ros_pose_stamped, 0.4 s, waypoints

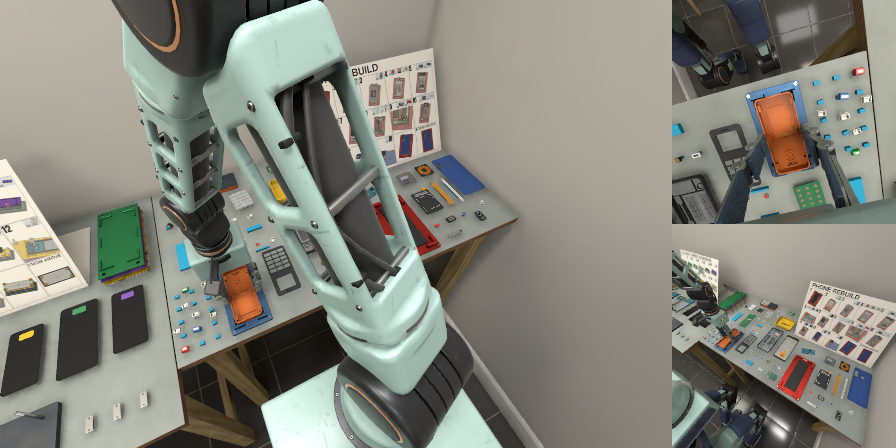R 359 150 36, 0 0 -100, 1 100 0, 57. Base. Camera -12 101 660, 55 -28 -78, -45 -89 0
pose: {position: {x: 0.3592, y: 0.1504, z: 0.0359}, orientation: {x: 0.007, y: 1.000, z: -0.002, w: 0.002}}
gripper: {position: 0.0568}
base: {forward: 0.0000, left: 0.0000, turn_left: 0.000}

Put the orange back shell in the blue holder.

pose: {position: {x: 0.3589, y: 0.1501, z: 0.0358}, orientation: {x: 0.007, y: 1.000, z: 0.002, w: 0.004}}
gripper: {position: 0.0670}
base: {forward: -0.0001, left: 0.0001, turn_left: 0.000}
